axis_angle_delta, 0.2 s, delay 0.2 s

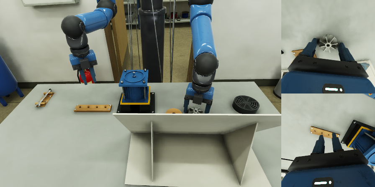R 459 -278 135, 0 0 -100, -45 89 0, 28. L 537 175 16, 0 0 -100, 38 93 0, 72. Camera 1042 -4 525, -78 -7 -63, -5 100 -6

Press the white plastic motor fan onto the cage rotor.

right position: 0.0 0.0 0.0
left position: 0.0 0.0 0.1; gripper: 6.0
